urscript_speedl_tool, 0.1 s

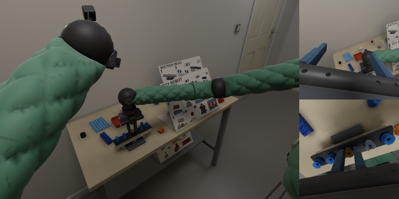R -126 570 629, 0 100 0, 90 0 43, 23. L -175 130 471, -30 35 89, 92 36 17, 110. Base. Camera 660, -3 52 86, 100 6 0

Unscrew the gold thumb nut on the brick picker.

speedl(in_tool([-0.001, 0.000, 0.000, 0.00, 0.08, -2.06]), a=5) # right
rq_move(254) # right
speedl(in_tool([-0.002, -0.003, 0.000, 0.00, 0.00, 0.00]), a=5) # left
rq_move(0) # left
set_base([0.000, 0.000, 0.00])
